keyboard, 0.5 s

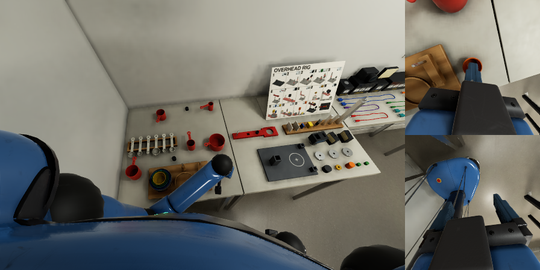R 230 753 -23, 0 100 0, 98 0 -21, 94. L 89 755 268, 9 97 24, 93 0 -38, 0. Base. Head 12 58. Camera 807, 0 85 53, 100 0 0

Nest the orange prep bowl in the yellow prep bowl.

L> d1 f20 w1 z20
